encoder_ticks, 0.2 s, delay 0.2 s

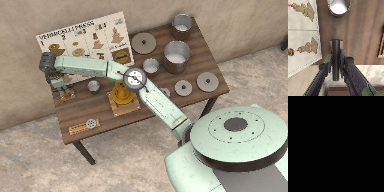R joints -7 103 -98 47 -75 93 157, 809 348 96, -1 0 -100, -98 22 0, 17. Torso joints 580. Base. Camera 83 326 1419, 34 -20 -92, -51 -86 0
1967,3219,932,2585,1197,3108,3831,17,580,0,0,2048

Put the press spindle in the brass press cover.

1967,3222,933,2586,1198,3110,3831,8,580,0,0,2048
